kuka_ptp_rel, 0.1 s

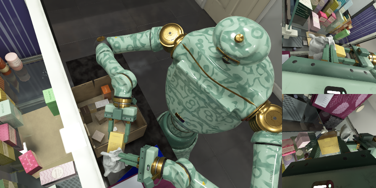R joints 65 46 -56 131 74 -75 70, 477 -76 425, 57 58 -58, -56 79 23, 51. L joints 75 40 -70 115 71 -42 67, 514 -7 446, 46 -80 -38, -58 -59 56, 3. Torso joints 363. Base. Camera 633 102 1171, -40 -31 -86, -74 66 11

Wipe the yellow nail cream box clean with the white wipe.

R: PTP_REL {A1 -0.34, A2 -0.24, A3 0.50, A4 -0.14, A5 0.29, A6 -0.38, A7 5.40}
R: GRIP(40.9)
L: PTP_REL {A1 -0.77, A2 -0.90, A3 -0.32, A4 -1.54, A5 -0.19, A6 1.33, A7 -1.70}
L: GRIP(5.3)
